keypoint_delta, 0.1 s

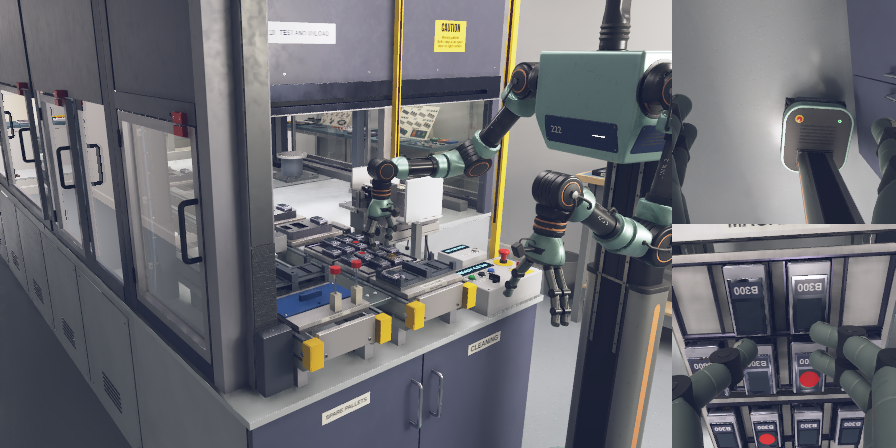R 137 573 1704, 0 100 0, -79 0 -62, 38, tips 0 -28 145, 12 27 146, -12 27 146. L 398 488 1069, -12 99 -5, -40 0 92, 126, tips 0 75 145, 12 -74 147, -12 -74 147. Base. Camera 798, 0 29 96, 100 0 0

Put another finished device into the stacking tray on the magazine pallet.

R492502557495501498503501503t500500500i500499500m500499500 L500500500 B500500500
